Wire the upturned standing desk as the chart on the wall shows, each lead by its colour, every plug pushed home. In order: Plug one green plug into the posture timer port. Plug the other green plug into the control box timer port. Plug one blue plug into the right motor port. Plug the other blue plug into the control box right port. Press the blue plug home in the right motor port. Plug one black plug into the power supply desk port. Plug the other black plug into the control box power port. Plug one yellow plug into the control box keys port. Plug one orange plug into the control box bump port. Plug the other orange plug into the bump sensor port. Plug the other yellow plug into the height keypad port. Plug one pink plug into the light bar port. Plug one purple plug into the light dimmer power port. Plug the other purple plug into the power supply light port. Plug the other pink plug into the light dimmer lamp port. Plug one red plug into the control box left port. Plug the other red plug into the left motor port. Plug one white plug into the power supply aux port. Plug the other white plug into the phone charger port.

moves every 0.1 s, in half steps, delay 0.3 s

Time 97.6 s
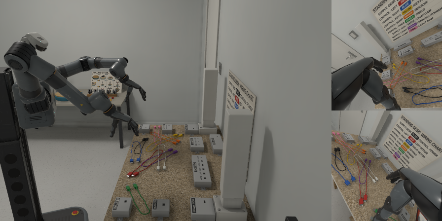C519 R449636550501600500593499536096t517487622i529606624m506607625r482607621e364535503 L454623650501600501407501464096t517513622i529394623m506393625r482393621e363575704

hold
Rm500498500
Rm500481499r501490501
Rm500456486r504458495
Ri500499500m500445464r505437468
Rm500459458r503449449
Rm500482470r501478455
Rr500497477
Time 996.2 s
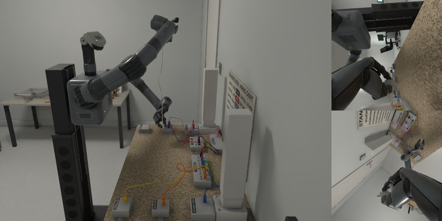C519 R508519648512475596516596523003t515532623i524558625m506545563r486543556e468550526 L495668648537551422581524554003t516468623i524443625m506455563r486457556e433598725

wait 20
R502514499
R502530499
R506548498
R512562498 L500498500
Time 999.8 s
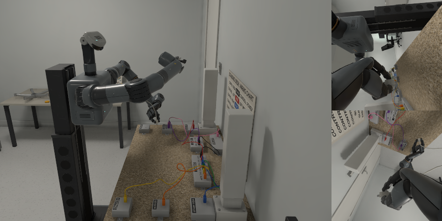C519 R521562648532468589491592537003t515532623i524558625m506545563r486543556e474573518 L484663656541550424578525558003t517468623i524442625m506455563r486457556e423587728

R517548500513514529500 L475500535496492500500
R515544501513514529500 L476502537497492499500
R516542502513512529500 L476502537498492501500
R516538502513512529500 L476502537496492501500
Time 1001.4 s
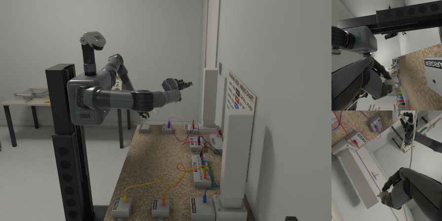C519 R538601649585493552454537581003t515532624i524557625m506545563r486543556e478586523 L464668690558544432561533573003t516468623i524442625m506455563r486457556e412575728

R516532502513518527500 L492534523
R516534502513518527500 L495534515500498500500
R517532504513518527500 L497530510
R517532504512518525500 L500526506
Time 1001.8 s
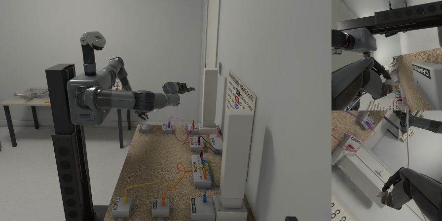C519 R542609649591506540459520589003t515532624i524557625m506545563r486543556e479587526 L462674696560543433558534574003t516468623i524442625m506455563r486457556e412580729

R514532503514520525500t503512497i499488496 L501518504
R515534501514520525500t503511497i499489496 L501512502
R515532501514520525500 L501506502
R516532502514520525500
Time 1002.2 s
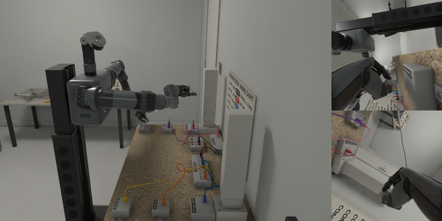C519 R545616650593521529469504595003t514532624i524557625m506545563r486543556e480589530 L462680698561543433558534574003t516468623i524443625m506455563r486457556e413586729

R516534502514520525500
R516534502514522525500
R516534502514522525500
R517536504513522523500t503512497i499488495
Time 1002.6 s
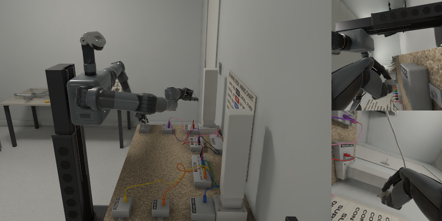C519 R549624650591536518485489598003t514532624i524557625m506545563r486543556e480593534 L462682698561543433557534574003t516468623i524443625m506455563r486457556e413588730

R517540504513522523500t503511497i499489496
R517542504513522523500i499488496
R518546502512524521500i499489496
R518546502512524521500
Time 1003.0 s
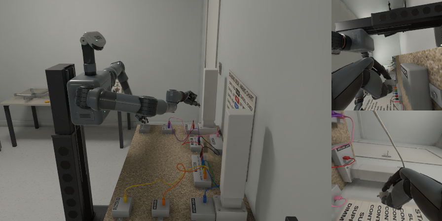C519 R552633650586551508504478597003t514532624i524557625m506545563r486543556e481597539 L462682698561543433557534574003t516468623i524443625m506455563r486457556e413588730

R520554501514524520500t504513497i499487495
R520560503514524518500t504515496i499485494
R516572502510522515500t504517495i499483493
R514578503509516512500t504519494i498481492e482542537
